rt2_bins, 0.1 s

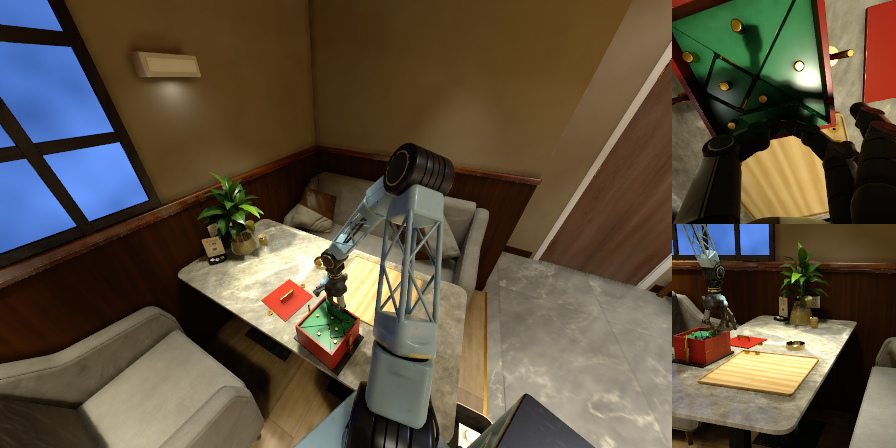R 533 -227 155, -1 3 -100, 100 -3 -1, 7, tips 0 -18 175, 30 95 176, 0 13 177, -30 96 176. Base. Camera 12 150 1002, 67 -50 -55, -60 -80 0

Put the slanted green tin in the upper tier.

0 128 128 124 128 128 128 255 128 128 128 128 128 128 128 128 128 128 128 128 128 128 128
